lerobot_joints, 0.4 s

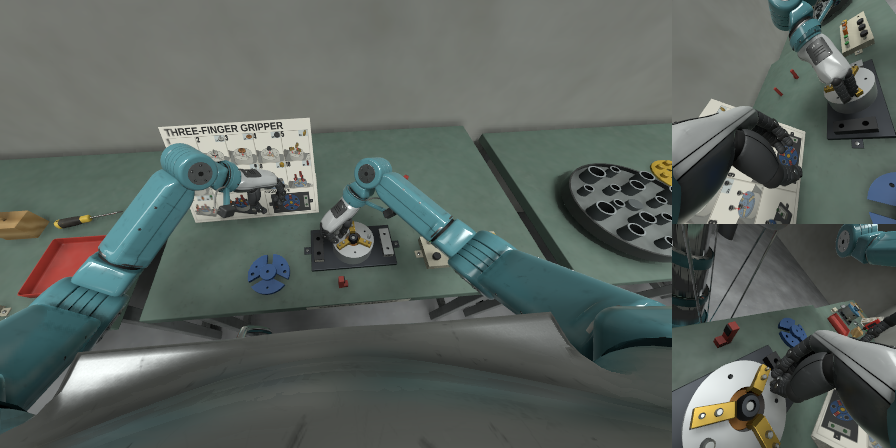R joints 38 11 -44 77 64 -85 -71, 405 -33 85, 2 -4 -100, -35 94 -5, 2, tips 15 38 124, 24 54 125, 6 54 125. L joints 32 31 -34 104 50 -74 -11, 467 139 174, 0 0 -100, -65 76 0, 30, tips 15 -24 124, 24 -69 126, 6 -69 126. Torso joints 458. Base. Camera 96 -6 650, 53 -4 -85, -8 -100 0
{"right_j1.pos": 37.7, "right_j2.pos": 11.4, "right_j3.pos": -44.3, "right_j4.pos": 76.9, "right_j5.pos": 64.1, "right_j6.pos": -85.3, "right_j7.pos": -71.1, "right_grip.pos": 2, "right_thumb_x.pos": 14.9, "right_thumb_y.pos": 37.5, "right_thumb_z.pos": 124.4, "right_index_x.pos": 24.1, "right_index_y.pos": 53.8, "right_index_z.pos": 125.4, "right_middle_x.pos": 6.1, "right_middle_y.pos": 54.4, "right_middle_z.pos": 125.3, "left_j1.pos": 32.3, "left_j2.pos": 30.7, "left_j3.pos": -33.6, "left_j4.pos": 104.4, "left_j5.pos": 50.1, "left_j6.pos": -74.2, "left_j7.pos": -10.6, "left_grip.pos": 31, "left_thumb_x.pos": 15.4, "left_thumb_y.pos": -24.0, "left_thumb_z.pos": 124.4, "left_index_x.pos": 24.3, "left_index_y.pos": -69.3, "left_index_z.pos": 125.5, "left_middle_x.pos": 6.0, "left_middle_y.pos": -68.9, "left_middle_z.pos": 125.7, "t1.pos": 458.3, "forward.pos": 0.0, "left.pos": 0.0, "turn_left.pos": 0.0}

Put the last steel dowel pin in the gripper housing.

{"right_j1.pos": 37.0, "right_j2.pos": 11.8, "right_j3.pos": -42.8, "right_j4.pos": 74.9, "right_j5.pos": 66.5, "right_j6.pos": -84.3, "right_j7.pos": -74.5, "right_grip.pos": 0, "right_thumb_x.pos": 14.6, "right_thumb_y.pos": 41.6, "right_thumb_z.pos": 123.3, "right_index_x.pos": 23.1, "right_index_y.pos": 52.1, "right_index_z.pos": 125.2, "right_middle_x.pos": 6.3, "right_middle_y.pos": 51.7, "right_middle_z.pos": 124.2, "left_j1.pos": 32.3, "left_j2.pos": 30.7, "left_j3.pos": -33.6, "left_j4.pos": 104.4, "left_j5.pos": 50.1, "left_j6.pos": -74.2, "left_j7.pos": -10.6, "left_grip.pos": 31, "left_thumb_x.pos": 15.6, "left_thumb_y.pos": -23.9, "left_thumb_z.pos": 124.4, "left_index_x.pos": 24.3, "left_index_y.pos": -69.3, "left_index_z.pos": 125.5, "left_middle_x.pos": 5.9, "left_middle_y.pos": -69.0, "left_middle_z.pos": 125.6, "t1.pos": 458.3, "forward.pos": 0.0, "left.pos": 0.1, "turn_left.pos": 0.0}
